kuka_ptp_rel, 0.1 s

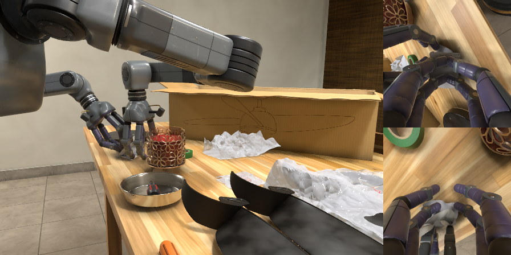R joints 64 49 -77 108 -111 89 54, 507 -107 20, 4 -3 -100, -100 -6 -3, 27, tips 22 -23 176, 22 23 176, -22 24 177, -22 -23 176. L joints 33 48 -56 125 70 -62 -24, 518 -24 34, 7 -64 -77, -9 76 -64, 0, tips 22 6 175, 22 -7 175, -22 -7 175, -22 6 175. Torso joints 542. Camera -379 -660 296, 91 38 -18, 39 -92 0

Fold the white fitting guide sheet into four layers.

R: GRIP(26.9)
L: PTP_REL {A1 -0.08, A2 -0.29, A3 -0.24, A4 -0.29, A5 -0.32, A6 0.14, A7 -0.04}
L: GRIP(0.3)
